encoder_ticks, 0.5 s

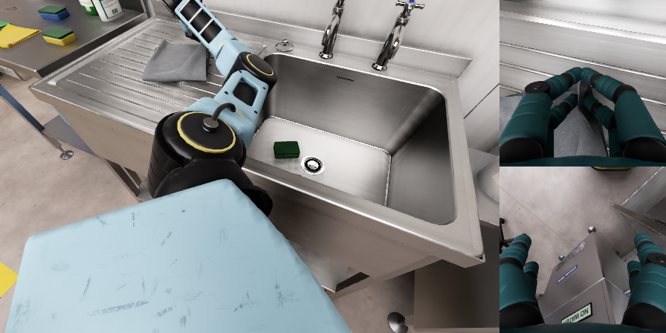R joints 144 54 -126 110 -59 91 136, 418 -242 1033, 0 0 -100, 0 100 0, 112, tips 19 -66 131, 19 66 131, -19 66 131, -19 -66 131. L joints 65 49 83 67 151 73 -143, 207 892 959, 32 67 -67, 87 -49 -8, 0, tips 19 4 132, 19 -6 133, -19 -11 133, -19 7 132. Torso joints 610. Camera 78 71 1301, 20 56 -80, 94 -34 0
3690,2664,616,3296,1375,3085,3596,112,19,-66,131,19,66,131,-19,66,131,-19,-66,131,2783,2600,2989,2815,3762,2879,426,0,19,4,132,19,-6,133,-19,-11,133,-19,7,132,610

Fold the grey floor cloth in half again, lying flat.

3690,2664,615,3296,1375,3085,3596,112,19,-66,131,19,66,131,-19,66,131,-19,-66,131,2815,2601,3002,2804,3737,2854,418,0,19,-11,124,19,17,120,-19,13,121,-19,-16,119,610
